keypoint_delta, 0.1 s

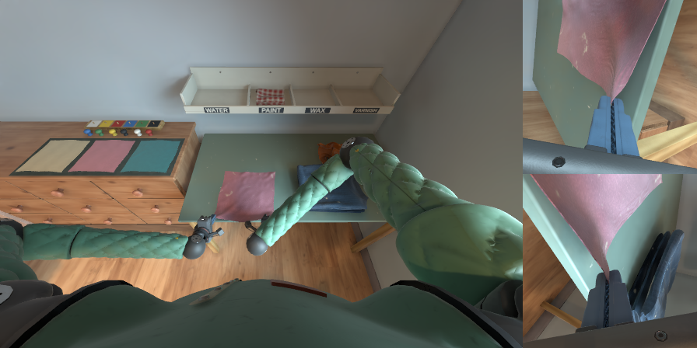R 69 824 362, 40 52 76, 0 -83 56, 2. L -238 822 360, 10 56 82, 0 83 -56, 2. Base. Head 0 52. Camera 1622, 0 79 61, 100 0 0

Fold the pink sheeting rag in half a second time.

R504473517496516486496526484 L501473519500518484500528482 B500500500
